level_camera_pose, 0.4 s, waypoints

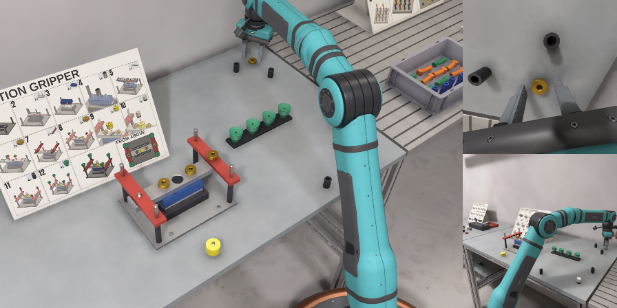R 113 1004 1432, 0 100 0, -91 0 41, 44. Base. Camera 1031, 3 72 70, 100 -4 0
R528751608500600500409500541044 B500500500

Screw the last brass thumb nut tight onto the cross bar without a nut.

R528754608500600500409500541044
